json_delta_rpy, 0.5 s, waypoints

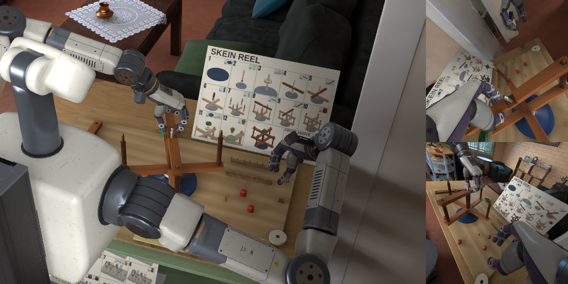R 456 -380 932, -21 27 -94, 79 62 0, 33, tips 15 23 125, 24 70 125, 6 70 125, -10 40 66, -21 39 60. L 520 -46 913, 1 0 -100, -53 85 -1, 21, tips 15 -30 124, 23 -65 125, 6 -65 125, -10 -43 56, -22 -42 51. Base. Camera -631 -614 1928, 72 28 -64, 40 -92 6

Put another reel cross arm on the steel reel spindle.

{"right": {"position": {"x": 0.0, "y": -0.1, "z": 0.0}, "thumb": {"thumb_x": 0.1, "thumb_y": 0.0, "thumb_z": 0.0}, "index": {"index_x": 0.0, "index_y": 0.1, "index_z": 0.0}, "middle": {"middle_x": 0.0, "middle_y": -0.1, "middle_z": 0.0}, "ring": {"ring_x": 0.0, "ring_y": 0.1, "ring_z": -0.6}, "little": {"little_x": 0.2, "little_y": -0.1, "little_z": 0.1}}, "left": {"grip": 0.37, "thumb": {"thumb_x": 0.0, "thumb_y": 7.9, "thumb_z": 0.2}, "index": {"index_x": 0.2, "index_y": -6.4, "index_z": 0.1}, "middle": {"middle_x": 0.1, "middle_y": -6.4, "middle_z": 0.1}, "ring": {"ring_x": 0.0, "ring_y": 2.0, "ring_z": 6.0}, "little": {"little_x": 0.0, "little_y": 0.0, "little_z": 3.0}}, "base": {"forward": 0.0, "left": 0.1, "turn_left": 0.0}}
